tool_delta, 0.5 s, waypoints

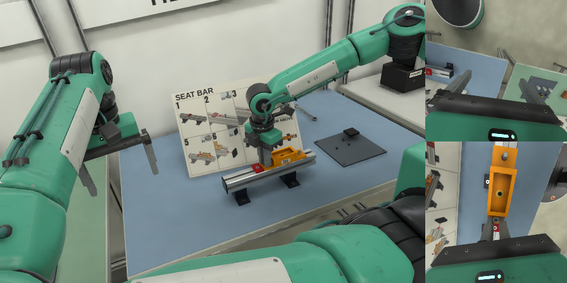R 75 558 726, 0 100 0, 57 0 -82, 12. L -228 341 446, 0 100 0, -93 0 -36, 110. Base. Camera 1520, -8 54 84, 99 15 0

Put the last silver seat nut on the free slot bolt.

R500500500500500500515 L500500500500500500500 B500500500
